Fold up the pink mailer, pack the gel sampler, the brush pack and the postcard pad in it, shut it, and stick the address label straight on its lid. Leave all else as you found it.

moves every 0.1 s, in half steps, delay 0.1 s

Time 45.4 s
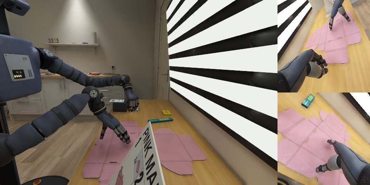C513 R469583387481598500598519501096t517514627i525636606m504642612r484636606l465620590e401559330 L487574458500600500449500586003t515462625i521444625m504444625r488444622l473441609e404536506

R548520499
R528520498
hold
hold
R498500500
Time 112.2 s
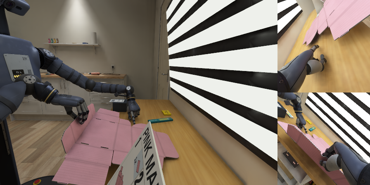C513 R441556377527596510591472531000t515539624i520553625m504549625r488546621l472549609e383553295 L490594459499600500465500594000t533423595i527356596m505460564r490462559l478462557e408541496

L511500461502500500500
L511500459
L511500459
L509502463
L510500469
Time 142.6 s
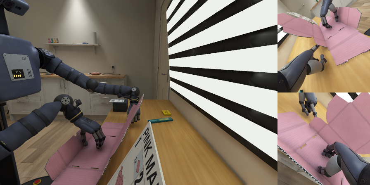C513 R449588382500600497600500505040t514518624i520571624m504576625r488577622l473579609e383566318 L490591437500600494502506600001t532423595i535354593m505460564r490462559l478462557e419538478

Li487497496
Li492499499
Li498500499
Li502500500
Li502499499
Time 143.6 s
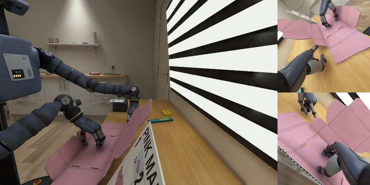C513 R449588382500600497600500505040t514518624i520571624m504576625r488577622l473579609e383566318 L490591437500600495502505600001t532423595i528353593m505460564r490462559l478462557e419538479

Li500497495
Li500496493
Li499496493
L496502504500500502500i499498496
L489502509500502502500i500498496
L483500509i501499498
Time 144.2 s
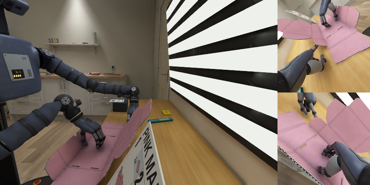C513 R449588382500600497600500505040t514518624i520571624m504576625r488577622l473579609e383566318 L489591438500600496503504600002t532423595i526352591m505460564r490462559l478462557e418539480

L478498506498502502500i502497496
L474494504498502502500i504497494
L474492500i505497494
L472492498i504502501e476510530
L469494492i502510512
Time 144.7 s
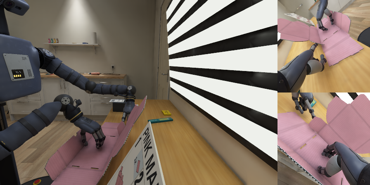C513 R449588382500600497600500505040t514518624i520571624m504576625r488577622l473579609e383566318 L483590439499600495504505600003t532423595i529350587m505460564r490462559l478462557e413542485

L469496488i500510513
L471498482i499506508
L474498476i497505506
L478498472i496504505
L484500467i496502503
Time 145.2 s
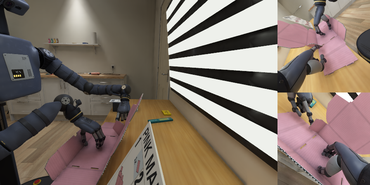C513 R449588382500600497600500505040t514518624i520571624m504576625r488577622l473579609e383566318 L474588435499600495504505600000t532423595i526362602m505460564r490462559l478462557e407546490

L491502465500498500500i499497498
L495502464500496500500i503489488
L500502466500496502500i506490488
L504502468500494502500i508495494
L506502471500490500500i508496494
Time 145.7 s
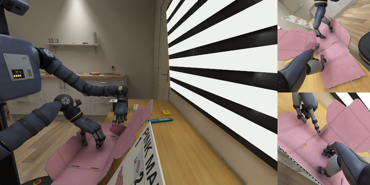C513 R449588382500600497600500505040t514518624i520571624m504576625r488577622l473579609e383566318 L471588426499600495501505600000t532423595i527355596m505460564r490462559l478462557e406548488

L508504475500490500500i505496493
L512504477500492500500i500495493
L511504485500494500500i493495493
Li488495492
L504502500i487497494
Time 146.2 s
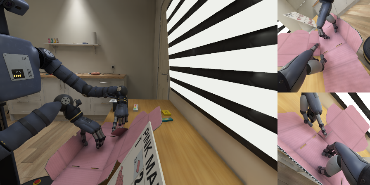C513 R449588382500600497600500505040t514519624i520571624m504576625r488577622l473579609e383566318 L473588421499600495494505600003t532423595i529350588m505460564r490462559l478462557e407549485

Li488500499
Li496501501
Li506501503
Li513505507
L502502502i512509512
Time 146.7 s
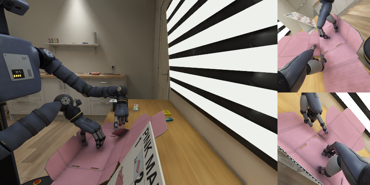C513 R449588382500600497600500505040t514519624i520571624m504576625r488577622l473579609e383566318 L473588421500600495494505600002t532423595i521351589m505460564r490462559l478462557e407549485

L507494518502504500500i511513514
L511484539502506500500i508514513
L516486559502508500500i503511510
L517498569502510500500i495500500
L511502575504512500500i492492493
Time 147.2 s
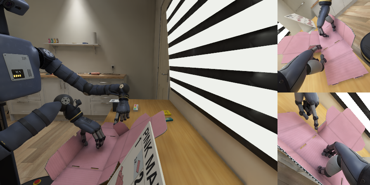C513 R449588382500600497600500505040t514519624i520571624m504576625r488577622l473579609e383566318 L475585430500600496499504600000t532423595i535368607m505460564r490462559l478462557e408546488

L498504578504514502500i493490491
L473508576506514502500i497493493
L453514568506514500500
L433514549
L422514530502504502500
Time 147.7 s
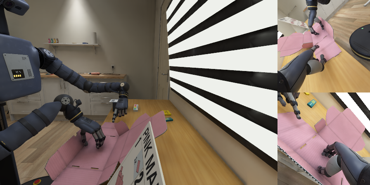C513 R449588382500600497600500505040t514518624i520571624m504576625r488577622l473579609e383566318 L468587450501600500511500599000t532423595i527357597m505460564r490462559l478462557e403544498

L415514516
L414512508500500502500
L422510498
L435510485
L459508465
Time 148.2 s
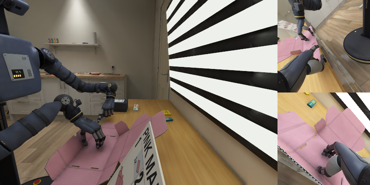C513 R449588382500600497600500505040t514519624i520571624m504576625r488577622l473579609e383566318 L446589453500600501511499599000t532423595i527357597m505460564r490462559l478462557e385546511

L482504451
L497502462
hold
hold
hold
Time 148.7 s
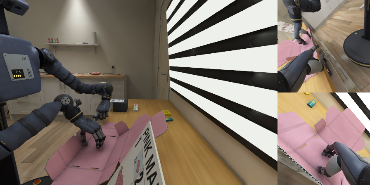C513 R449588382500600497600500505040t514519624i520571624m504576625r488577622l473579609e383566318 L441590445500600501512499599000t532423595i527357597m505460564r490462559l478462557e382549510

hold
L518502499
L534500498
L544492493498500500500
L545484487i499499499
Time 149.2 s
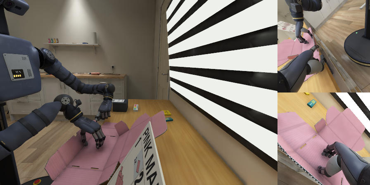C513 R449588382500600497600500505040t514519624i520571624m504577625r488577622l473579609e383566318 L446589445500600500512500599000t532423595i528357597m505460564r490462559l478462557e385549509

L544482477i498498499
L542484467i497498498
L529484456i496497497
L514484451
L503488452i498497496
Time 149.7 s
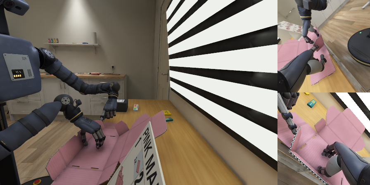C513 R449588382500600497600500505040t514519624i520571624m504576625r488577622l473579609e383566318 L454585437500600500512500599000t532423595i525356597m505460564r490462559l478462557e395549502

L493492454i501497495
L485496461i504496493
L484498469i507496494
L491500483i508496494
L498502494i507496493
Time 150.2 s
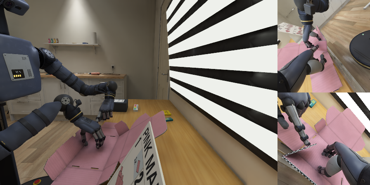C513 R449588382500600497600500505040t514519624i520571624m504576625r488577622l473579609e383566318 L451582427500600500511500599001t532423595i528354595m505460564r490462559l478462557e397550497

Li503496493
Li498496493
Li493495493
L506502504i489495492
L518502523i489496493
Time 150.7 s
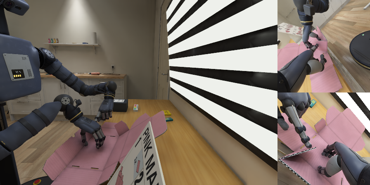C513 R449588382500600497600500505040t514519624i520571624m504576625r488577622l473579609e383566318 L451582427500600499512501599002t532423595i527350589m505460564r490462559l478462557e397551497

L527504542502498502500i493499498
L530506558i501502504
L529508566i507506509
L531510574i507506509
L536512576502500500500i504506508
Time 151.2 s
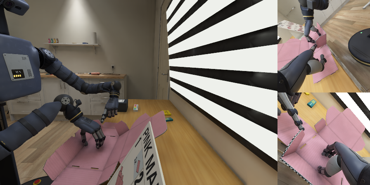C513 R449588382500600497600500505040t514519624i520571624m504576625r488577622l473579609e383566318 L457584440499600500511500599002t532423595i524352591m505460564r490462559l478462557e397548501

L544512575504500500500
L552514574506500500500
L557516572
L559516566504500500500
L560518560506500500500
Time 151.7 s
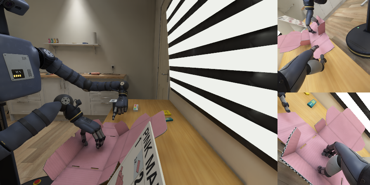C513 R449588382500600497600500505040t514519624i520571624m504576625r488577622l473579609e383566318 L470587460500600503511497599000t532423595i526357597m505460564r490462559l478462557e400542503

L558520554508500499500
L543528539508500499500
L524530524508500499500
L509520511
L504508504
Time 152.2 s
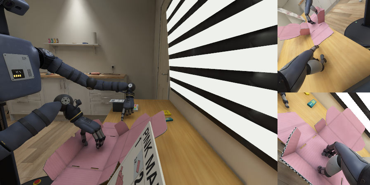C513 R449588382500600497600500505040t514519624i520571624m504576625r488577622l473579609e383566318 L480593472500600509511491599000t532423595i526357597m505460564r490462559l478462557e410537498

hold
hold
R498526496
R496522496498500498500
R496518496498500494500
R496516496497500490500
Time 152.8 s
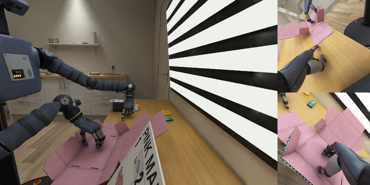C513 R449588382501600497600499505040t514519624i521572625m504577625r488577622l473579609e382566318 L480593472500600509511491599000t532423595i526357597m505460564r490462559l478462557e410537498

R496516498499502486500
R496514498499502484500
R498514498499500482500
R498516498499500482500
R498516496499500484500
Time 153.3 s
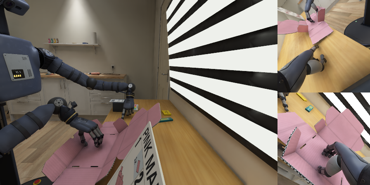C513 R448587382516599497599484504041t514519624i521573625m504577625r488577622l473579609e377567315 L480593472500600509511491599000t532423595i526357597m505460564r490462559l478462557e410537498

R498516496499500486500
R500516498499500488500
R502516498
hold
hold
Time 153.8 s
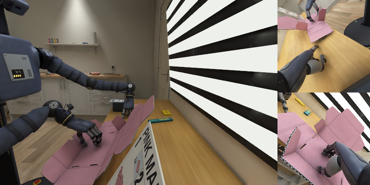C513 R448587382524597497597476505041t514519624i520574625m504577625r488577622l473579609e374567314 L480593472500600509511491599000t532423595i526357597m505460564r490462559l478462557e410537498

L499502482498500500500
R502514498 L495502462
L492502450496502500500
L488502447496502500500
L480500445494500500500i501500500
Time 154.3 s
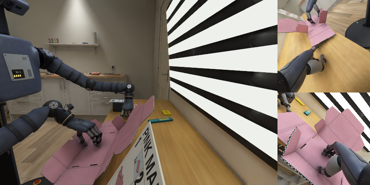C513 R448587382524597497597476505041t514519624i520574625m504577625r488577622l473579609e374567314 L478593464500600507511493599000t532423595i526357597m505460564r490462559l478462557e409539497

L476498444492500501500i501499499
L472496448492500501500i502499499
L470494452492500501500i501499498e480514507
L473490460
L476490468i500499498
